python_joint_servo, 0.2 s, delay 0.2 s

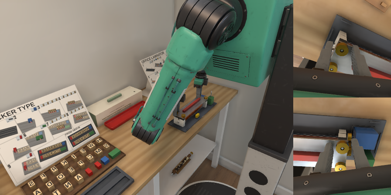R joints 0 50 -40 121 36 -86 34, 342 -284 88, 0 -1 -100, 26 -97 1, 33. L joints 22 12 -70 105 26 -100 88, 340 -35 88, -1 0 -100, 26 -97 0, 33. Torso joints 852. Base. Camera -172 723 694, 61 -63 -49, -74 -67 -5
right.servo_j([0.008, 0.872, -0.694, 2.111, 0.632, -1.493, 0.589])
right.gripper.move(0.033)
left.servo_j([0.381, 0.211, -1.215, 1.830, 0.447, -1.753, 1.532])
left.gripper.move(0.033)
torso.move(0.852)
base.move(0.000, 0.000, 0.000)

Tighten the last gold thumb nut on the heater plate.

right.servo_j([-0.072, 0.802, -0.573, 2.113, 0.594, -1.547, 0.960])
right.gripper.move(0.015)
left.servo_j([0.493, 0.244, -1.336, 1.834, 0.542, -1.697, 1.189])
left.gripper.move(0.018)
torso.move(0.851)
